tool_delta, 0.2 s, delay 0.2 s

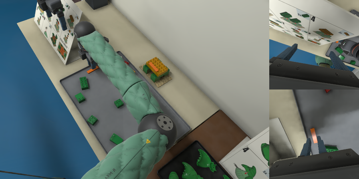R -174 766 623, 0 100 0, 62 0 -78, 22. L -323 597 735, 0 100 0, 70 0 -71, 110. Camera 1594, 4 84 53, 100 -5 0

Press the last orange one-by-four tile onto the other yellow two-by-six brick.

R500501522500500499500 L500500500
